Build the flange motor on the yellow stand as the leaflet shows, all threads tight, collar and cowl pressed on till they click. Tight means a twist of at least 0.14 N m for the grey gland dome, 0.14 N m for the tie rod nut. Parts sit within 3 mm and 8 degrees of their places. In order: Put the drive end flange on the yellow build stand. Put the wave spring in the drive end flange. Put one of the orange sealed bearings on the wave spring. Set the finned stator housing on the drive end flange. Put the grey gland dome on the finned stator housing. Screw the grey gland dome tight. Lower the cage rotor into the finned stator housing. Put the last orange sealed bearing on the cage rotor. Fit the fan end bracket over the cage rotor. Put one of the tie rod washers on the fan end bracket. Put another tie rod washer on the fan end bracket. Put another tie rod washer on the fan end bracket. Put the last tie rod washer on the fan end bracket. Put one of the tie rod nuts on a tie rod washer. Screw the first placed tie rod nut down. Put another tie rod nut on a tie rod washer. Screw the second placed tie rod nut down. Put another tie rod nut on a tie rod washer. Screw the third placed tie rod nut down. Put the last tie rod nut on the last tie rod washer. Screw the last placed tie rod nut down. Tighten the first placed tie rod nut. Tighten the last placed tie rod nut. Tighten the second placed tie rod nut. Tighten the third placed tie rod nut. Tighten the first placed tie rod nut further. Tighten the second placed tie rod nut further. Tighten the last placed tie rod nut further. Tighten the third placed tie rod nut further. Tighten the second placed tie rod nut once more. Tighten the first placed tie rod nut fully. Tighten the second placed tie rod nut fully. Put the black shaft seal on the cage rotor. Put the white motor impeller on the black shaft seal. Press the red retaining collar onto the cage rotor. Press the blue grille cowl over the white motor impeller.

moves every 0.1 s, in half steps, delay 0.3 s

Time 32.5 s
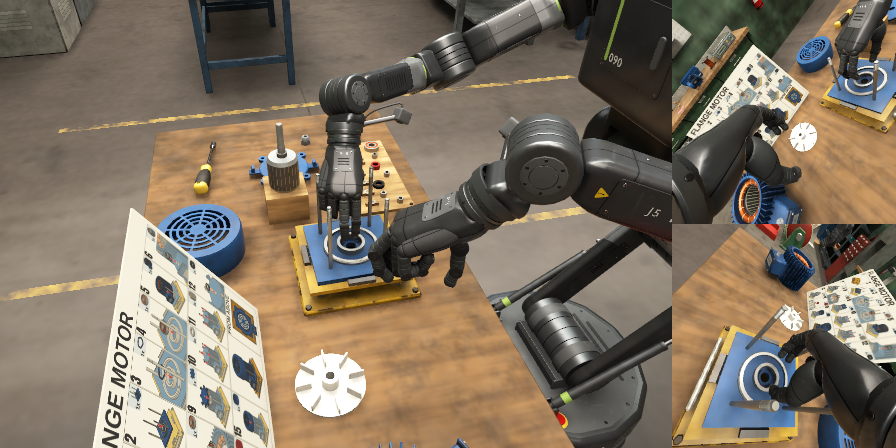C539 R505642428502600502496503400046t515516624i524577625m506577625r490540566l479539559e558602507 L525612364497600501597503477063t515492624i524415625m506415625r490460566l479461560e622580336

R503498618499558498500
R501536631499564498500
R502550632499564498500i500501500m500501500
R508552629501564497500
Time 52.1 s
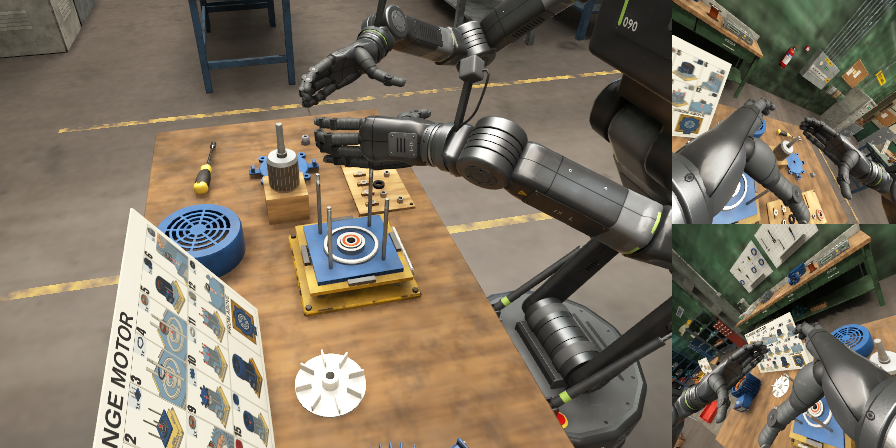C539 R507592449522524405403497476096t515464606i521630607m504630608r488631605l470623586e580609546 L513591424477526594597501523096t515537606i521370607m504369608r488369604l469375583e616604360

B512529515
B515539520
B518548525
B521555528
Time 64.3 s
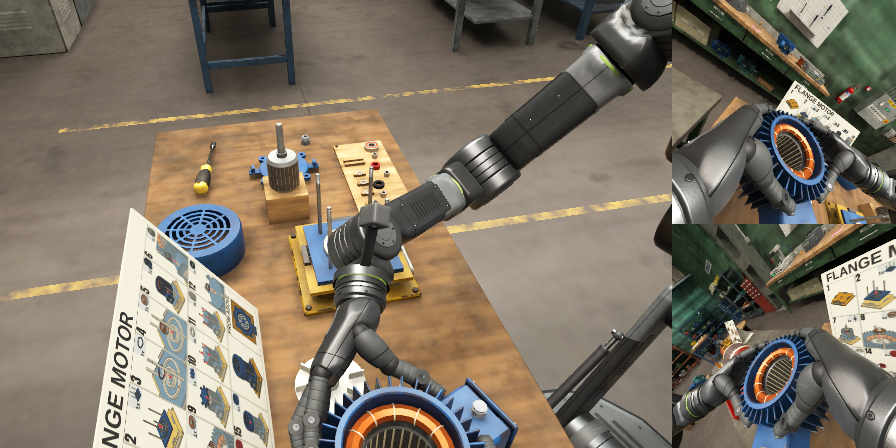C539 R510611309554525420416504445096t496476613i517624613m501625616r486623612l471611598e558612420 L518610298445528579581494558096t497525613i517376613m501375616r486377611l471390598e638617285

R530418476496496498500 L492418535505504501500
R531434473496494498500 L492432535505504501500
R531452473 L490452536
L491464537
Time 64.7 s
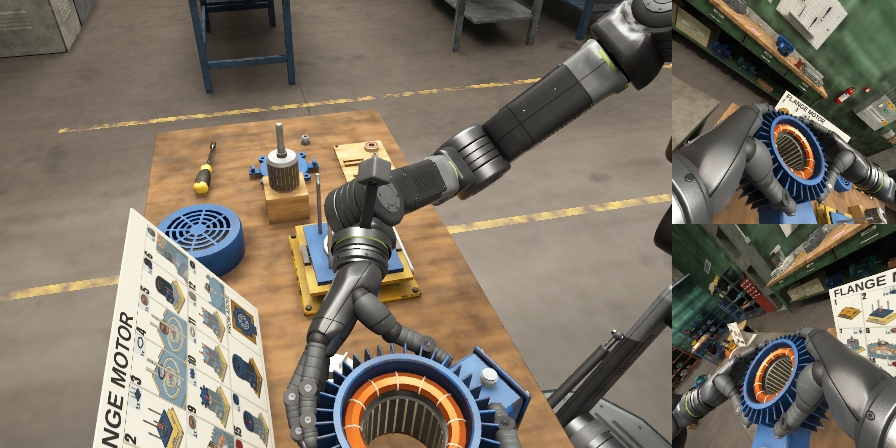C539 R510598309554525420417506445096t496476613i517624613m501625616r486623612l471611598e554608421 L518597298445528579581493558096t498526613i517376613m501375616r487377611l471390598e635614282

R532474472
hold
hold
hold
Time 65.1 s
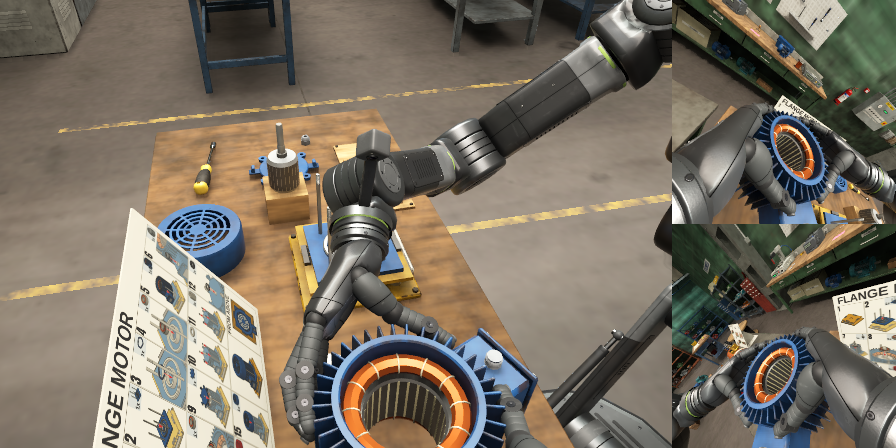C539 R510592309555525420417507445096t496476613i517625613m501626616r486624611l471611598e551605420 L518591298445528579581492559096t498526613i517376613m501375616r487377611l471390598e633612281

B499498498
B495490492
B489479483
B483468473
B478458465
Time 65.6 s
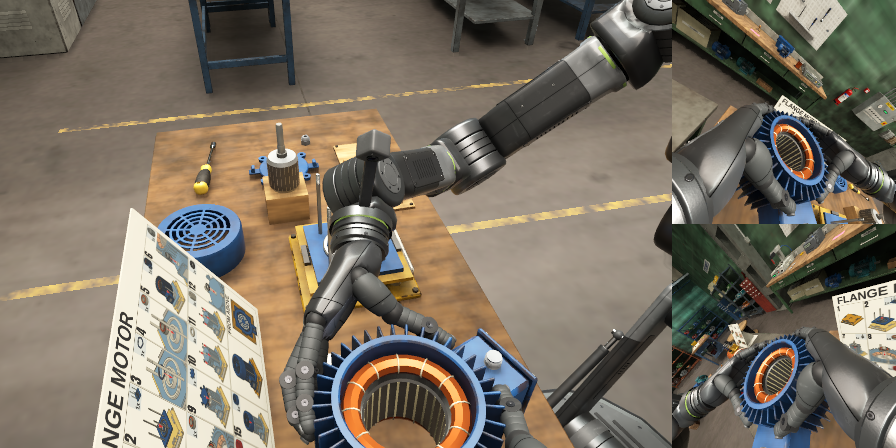C539 R510593310554525420416507446096t495476613i517625613m501626616r486624612l471611598e552606423 L517591299446528579581492558096t497526613i517376613m501375616r487377611l471390598e633612282

B474450458
L493472548 B470445454
B468441451
B467440450
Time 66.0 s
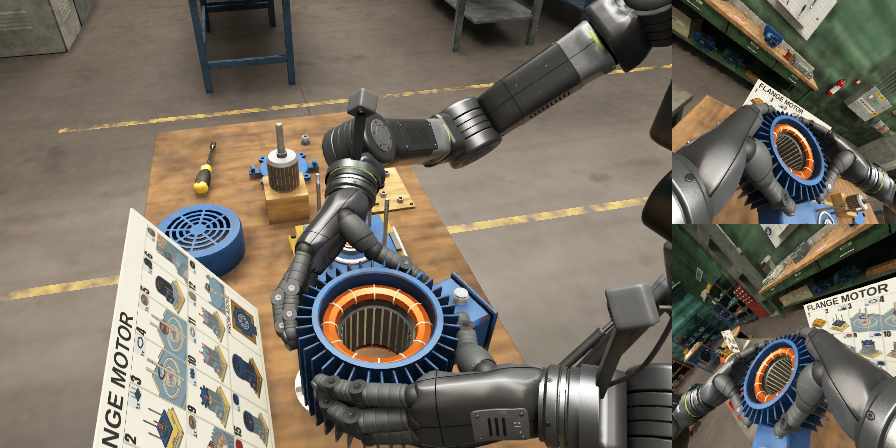C539 R504592342546525415412506454096t495476613i517625613m501626616r486624611l471611598e557606449 L510591331454528584586492550096t497526613i517376613m501375616r487376611l471390598e624612302

B469443452
B469445453
B473451458
B477457464
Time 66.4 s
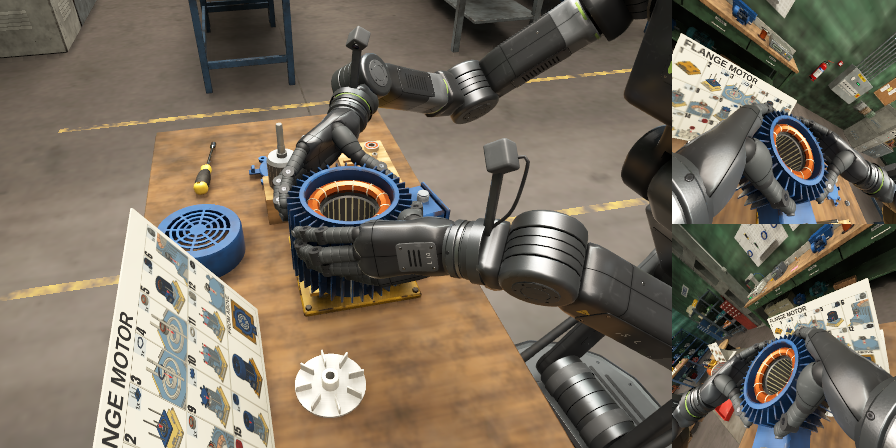C539 R501592384535525410407506465096t495476613i517625613m501626616r486624611l471611598e565606479 L506591372464528589592492539096t497526613i517376613m501375616r487376611l471390598e616612325

R523474457 B483466472
B488477481
B494488491
hold
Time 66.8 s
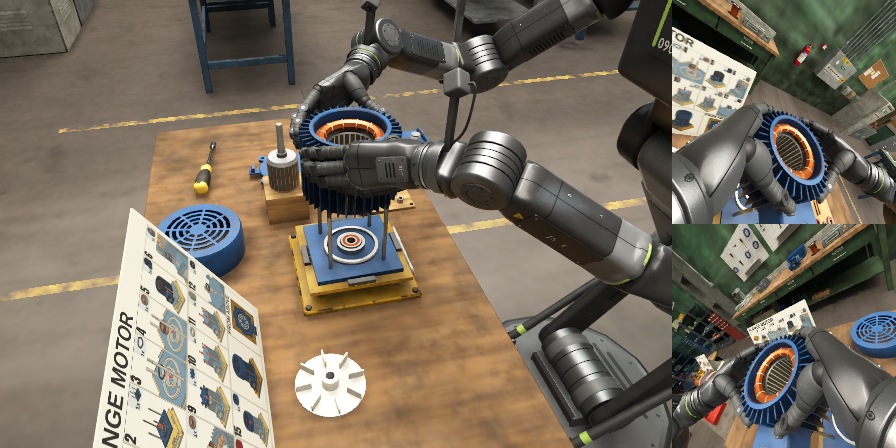C539 R503592424525525406403506476096t495476613i517625613m501626616r486624611l471611598e578606511 L507591411475528593596492528096t497526613i517376613m501375616r487377611l471390598e610612353

hold
hold
hold
hold
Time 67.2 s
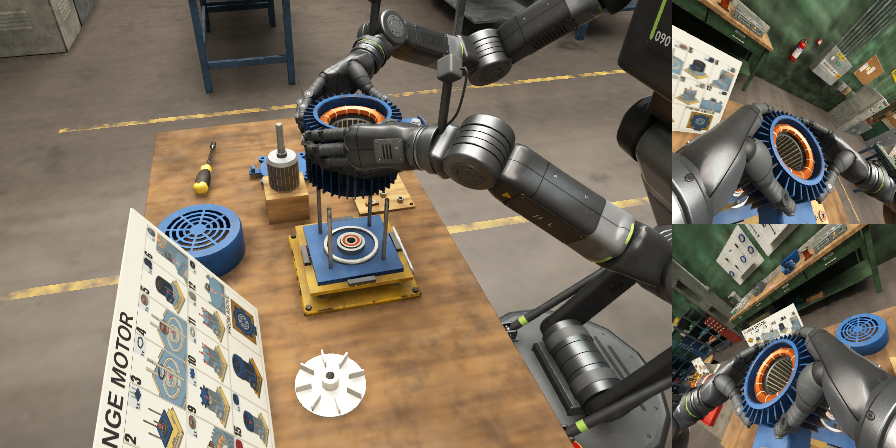C539 R504592430523525406403507478096t495476613i517625613m501626616r486624611l471611598e583605520 L507591418477528593596492526096t497526613i517376613m501375616r487377611l471390598e610612361

hold
hold
hold
hold
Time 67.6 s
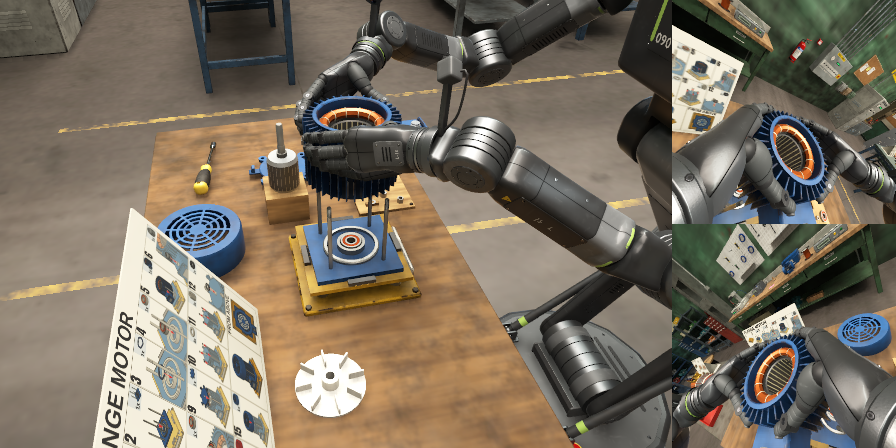C539 R504592431522525406403506478096t495476613i517625613m501626616r486624611l471611598e583606521 L508591419477528593596492526096t497526613i517376613m501375616r487376611l471390598e609612361

hold
R522474466 L507474540
R522480471496496500500 L507478549505506501500
R522484474 L506482554
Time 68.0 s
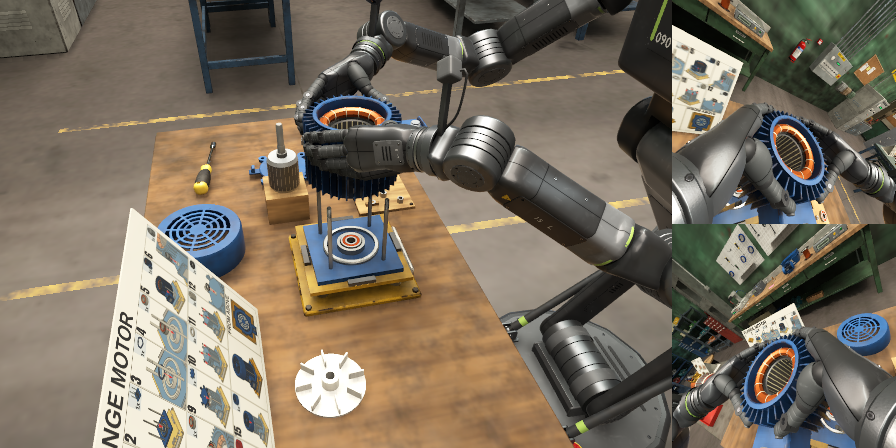C539 R504592431523525406403507478096t495476613i517625613m501626616r486624611l471611598e583606521 L507591419477528593596492526096t497526613i517376613m501375616r487376611l471390598e609612361

R521482472 L506480550
hold
hold
hold
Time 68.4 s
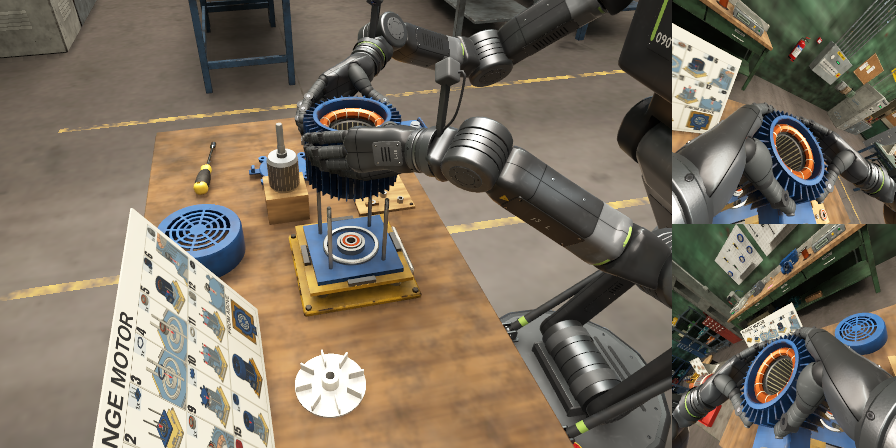C539 R504594433522525406402507479096t495476613i517625613m501626616r486624611l471611598e584606522 L507593420478528593596492525096t497526613i517376613m501375616r487376611l471390598e609612362

R521476460 L507474540
R522488462 L506486543
R522500462 L507500544
R522510462 L507508544
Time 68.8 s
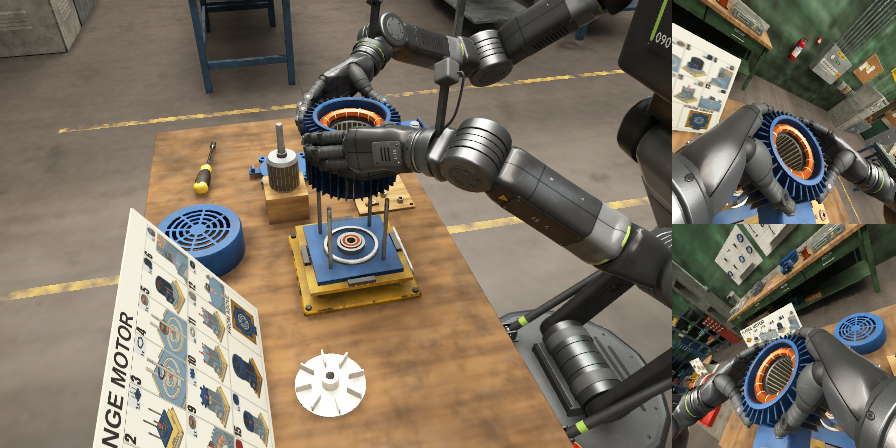C539 R504594433522525406402507479096t495476613i517625613m501626616r486624611l471611598e584606522 L507593420478528593596492525096t497526613i517376613m501375616r487376611l471390598e609612362

R522510462 L506506543
R521508460 L505506541
R521508460 L507506540
R521506460 L507506540
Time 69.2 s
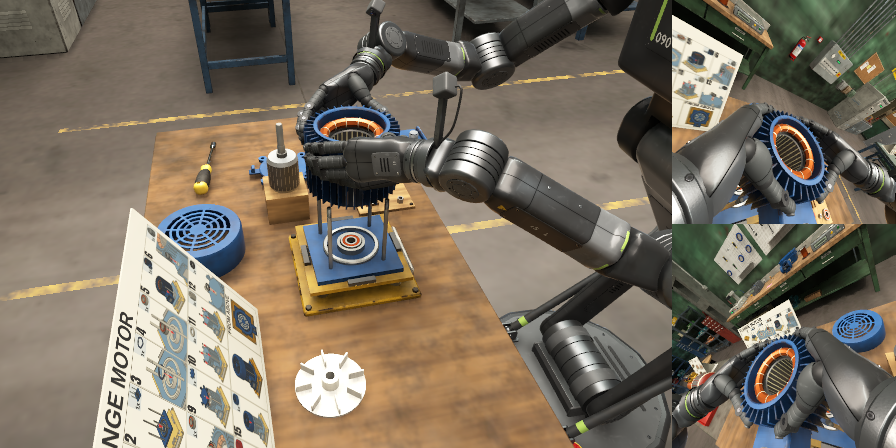C539 R504599433522525406402507479096t495476613i517625613m501626616r486624611l471611598e585608521 L507598421478528593596492525096t497526613i517376613m501375616r487376611l471390598e611614363

R521500460 L505500541
R521484460 L505482541
R521468460 L505468541
hold
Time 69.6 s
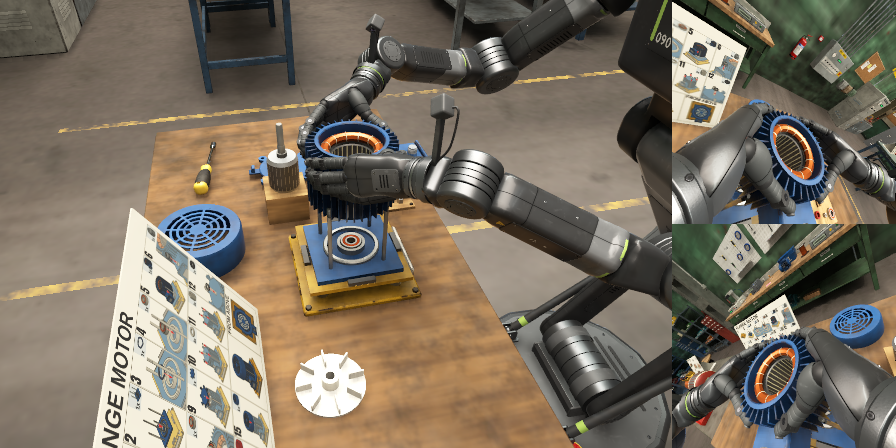C539 R504606433522525406402507479096t495476613i517625613m501626616r486624611l471611598e588611520 L508605421478528593596492525096t497526613i517375613m501375616r487376611l471390598e613616364

L507468540
R520474459
L504472539
R518480460 L504478539
